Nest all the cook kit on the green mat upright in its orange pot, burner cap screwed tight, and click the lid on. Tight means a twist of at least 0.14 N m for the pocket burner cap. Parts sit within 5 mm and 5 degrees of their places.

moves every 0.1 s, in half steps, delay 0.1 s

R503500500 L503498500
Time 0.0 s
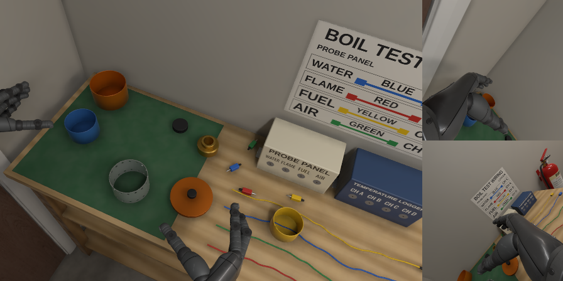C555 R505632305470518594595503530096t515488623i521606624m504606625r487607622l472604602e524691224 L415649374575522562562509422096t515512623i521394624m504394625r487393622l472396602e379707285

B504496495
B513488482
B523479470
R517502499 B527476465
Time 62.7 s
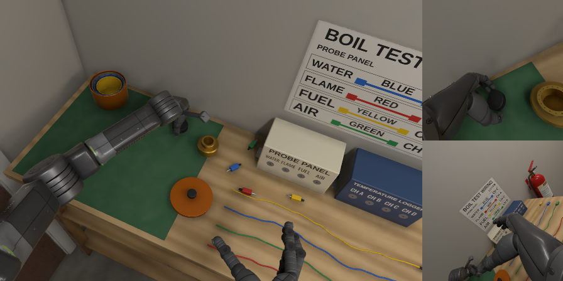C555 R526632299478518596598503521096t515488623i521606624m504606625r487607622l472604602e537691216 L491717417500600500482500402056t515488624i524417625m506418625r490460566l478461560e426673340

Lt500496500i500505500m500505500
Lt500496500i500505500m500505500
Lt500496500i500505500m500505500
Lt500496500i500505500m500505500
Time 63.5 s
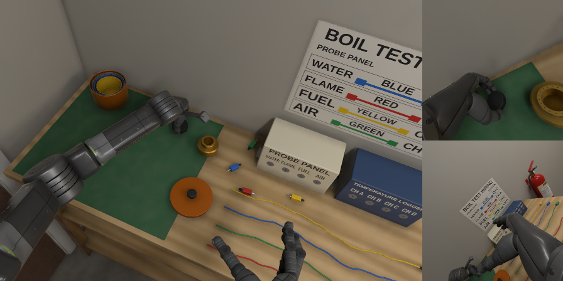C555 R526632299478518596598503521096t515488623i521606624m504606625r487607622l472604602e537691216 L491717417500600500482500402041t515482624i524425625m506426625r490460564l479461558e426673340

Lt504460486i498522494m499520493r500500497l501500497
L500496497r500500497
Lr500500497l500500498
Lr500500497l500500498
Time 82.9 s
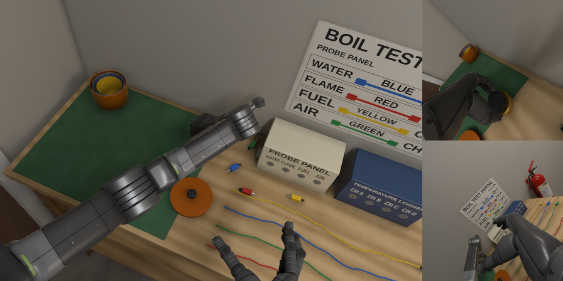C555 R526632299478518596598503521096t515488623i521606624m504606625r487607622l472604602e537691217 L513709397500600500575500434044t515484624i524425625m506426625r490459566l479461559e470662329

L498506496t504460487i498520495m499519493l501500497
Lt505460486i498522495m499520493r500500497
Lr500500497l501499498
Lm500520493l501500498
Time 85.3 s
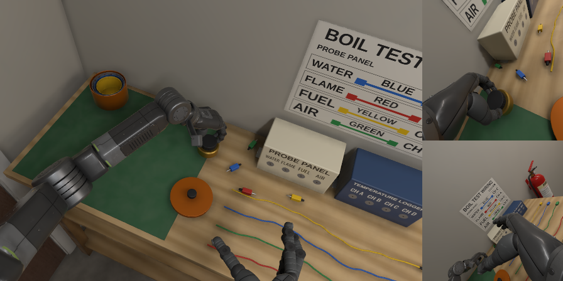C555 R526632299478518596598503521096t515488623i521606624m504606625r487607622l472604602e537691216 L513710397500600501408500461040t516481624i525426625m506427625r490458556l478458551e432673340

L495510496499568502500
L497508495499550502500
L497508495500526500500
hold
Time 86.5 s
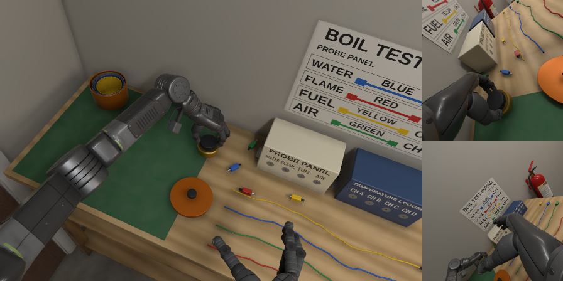C555 R526632299478518596598503521096t515488623i521606624m504606625r487607622l472604602e537691217 L513710397501600500400501508045t515484624i524424625m506424625r490458556l478458551e441665342

L497496497499480502500t500506500i500495500m500495500r500501501l500501501
L500496497500458500500t500510500i500488500m500488500r500501504
L498496496500436500500t500510500i499488500m500488500l501502505
L501494496501420498500t500506500i499494500m500493500r500501507l501501504
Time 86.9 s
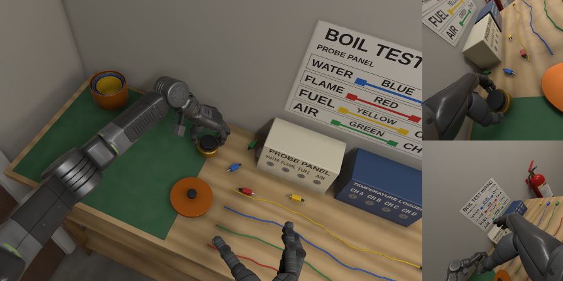C555 R526632299478518596598503521096t515488623i521606624m504606625r487607622l472604602e537691217 L512710397500600500401500489061t515491624i525415626m506416625r490459559l478459552e437668342

L501496496501408498500l501502504
L501498496500402500500r500501505l500500504
L503498497500396500500
L503496497501390498500l500500502
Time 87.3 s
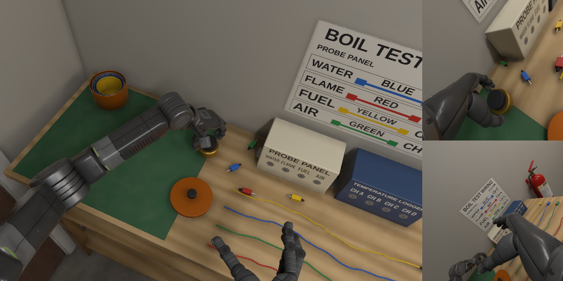C555 R526632299478518596598503521096t515488623i521606624m504606625r487607622l472604602e537691216 L512710397500600500426500433069t515495624i524411625m506411625r490460565l479461558e430675339

L503496497501386498500
L501496498500384500500
L501498498500384500500
L500496497500386500500
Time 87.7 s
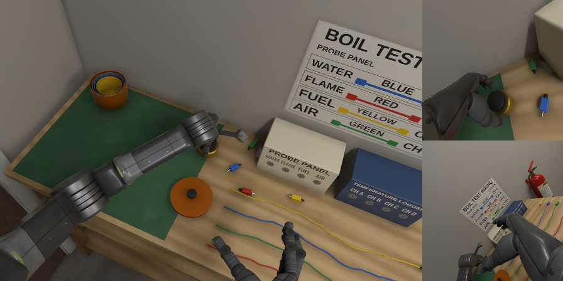C555 R526632299478518596598503521096t515488623i521606624m504606625r487607622l472604602e537691217 L513710397501600500504500400069t515495624i524412625m506411625r490460566l478461559e445678334

L500496494499394502500
L500496494499406502500
L500498494499422502500
L498496496499440502500
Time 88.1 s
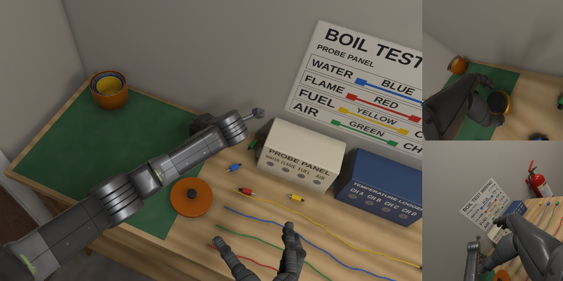C555 R527632299478518596598503521096t515488623i521606624m504606625r487607622l472604602e537691217 L513710397501600500560500420069t515495624i524412625m506411625r490460566l478461559e461671330

L498496496499466502500
hold
hold
hold
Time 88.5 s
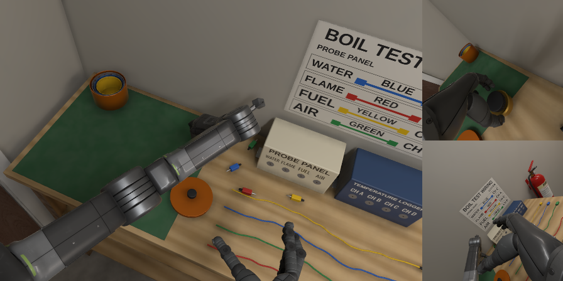C555 R526632299478518596598503521096t515488623i521606624m504606625r487607622l472604602e537691217 L513710397500600500575500434069t515495624i524412625m506411625r490460566l478461559e470662329

hold
L501494496
L500492494
hold
L498496496
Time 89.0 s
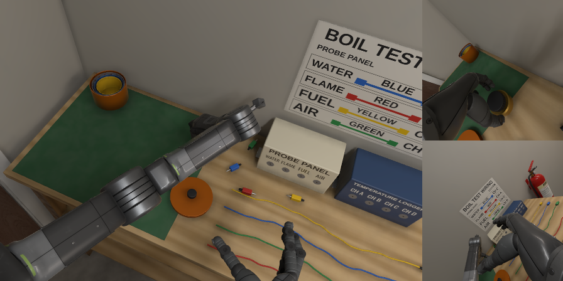C555 R526632299478518596598503521096t515488623i521606624m504606625r487607622l472604602e537691217 L513709397500600500575500434069t515495624i524412625m506411625r490460566l478461559e470663329

hold
hold
Lt500494500i500505500m500505500
hold
Lt500494500i500505500m500505500
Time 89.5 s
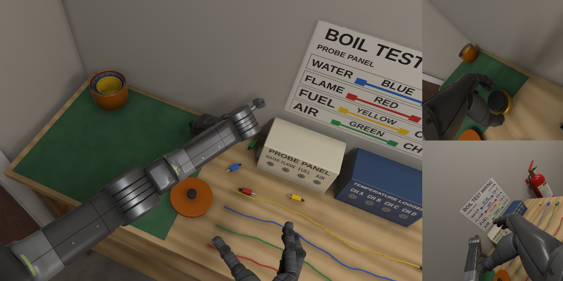C555 R526632299478518596598503521096t515488623i521606624m504606625r487607622l472604602e537691217 L513709397500600500575500434064t515493624i524414625m506414625r490460566l478461559e470663329

Lt500495500i500505500m500505500
Lt500496500i500505500m500505500
Lt500496500i500505500m500505500
Lt500496500i500505500m500505500
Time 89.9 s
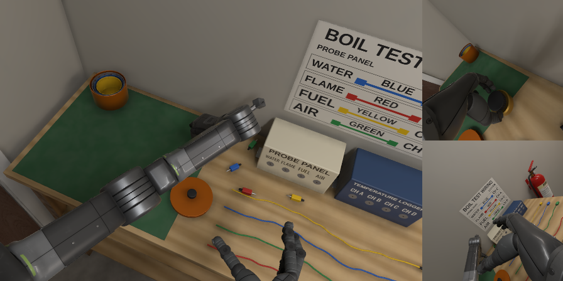C555 R526632299478518596598503521096t515488623i521606624m504606625r487607622l472604602e537691217 L513709397500600500575500434050t515486624i524421626m506421625r490460566l478461559e470663329

Lt500496500i500505500m500505500
Lt500496500i500505500m500505500
L500498497t500501500i500501500m500505500
L500502497t500486498i499507499m500506498r500500499
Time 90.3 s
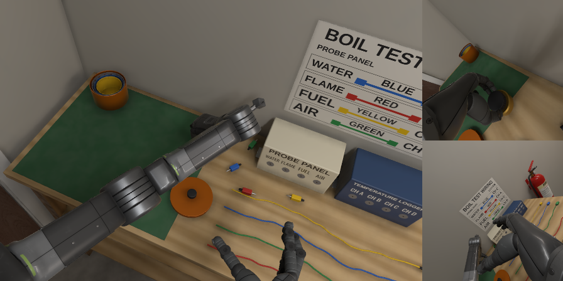C555 R526632299478518596598503521096t515488623i521606624m504606625r487607622l472604602e537691217 L513709397500600500575500434045t515485624i524425626m506425626r490460566l478461559e470663329

L500504497t502470493i499514497m500512496r500500497l501499498
L500506497t504458486i498520495m500518493
Lr500500497l501499497
Lt503459486i497522494m500520493r500500497
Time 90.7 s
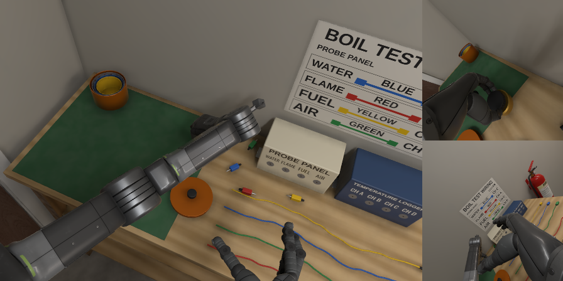C555 R526632299478518596598503521096t515488623i521606624m504606625r487607622l472604602e537691217 L513710397501600500575500434041t516482624i524426625m506426625r490460563l479460557e471662329

L498504496r500500497l500500498
Lr500500497l500500498
hold
L498504496r500500497l500499498
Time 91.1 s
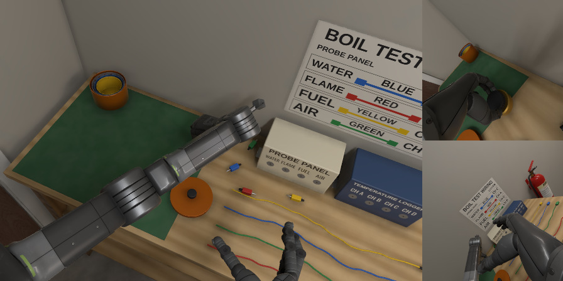C555 R526632299478518596598503521096t515488623i521606624m504606625r487607622l472604602e537691217 L513710397501600500575500434041t515482624i524426625m506426625r491460560l479460554e470663329

hold
L498506496t504460485r499499498l500499498
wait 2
Lr500499499l500499499
hold
L500506497
L500506497500508500500r500498499
L498506496500526500500
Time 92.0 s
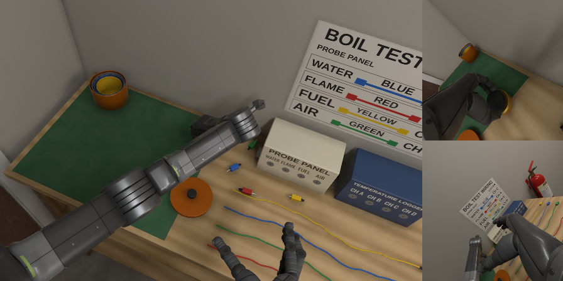C555 R526632299478518596598503521096t515488623i521606624m504606625r487607622l472604602e537691217 L513710397500600501575500434040t515481624i524426625m506426625r490459556l478458551e471662329

L497508497498546499500
L497506497497560500500
L497506497499568502500
L500506497499576502500
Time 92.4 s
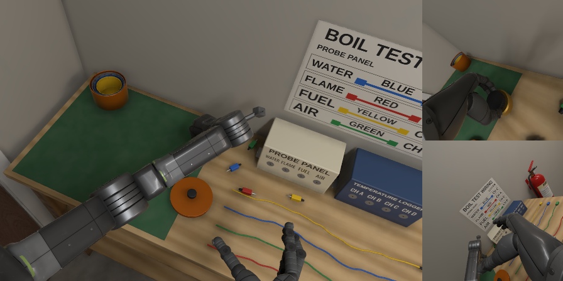C555 R526632299478518596598503521096t515488623i521606624m504606625r487607622l472604602e537691217 L513710397501600501555500417040t515481624i524426625m506426625r490457556l478458551e462671330

L500508497500582500500
L498508496498588499500
L498508496497588500500
L498508496499584502500
